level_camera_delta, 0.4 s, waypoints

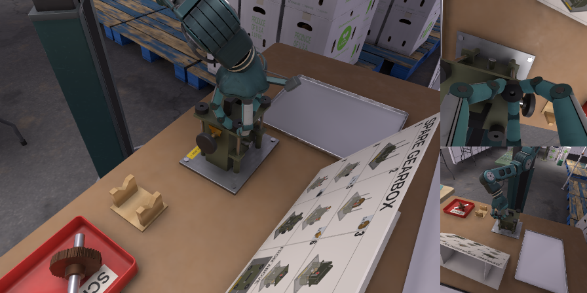R 43 412 478, 0 100 0, -74 0 -67, 20, tips 0 -20 150, 15 8 149, -16 10 150. Base. Camera 571, 1 70 71, 100 -1 0

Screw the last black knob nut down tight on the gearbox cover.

R502499502500516500510t500535476i461477462m541476461 B500500500
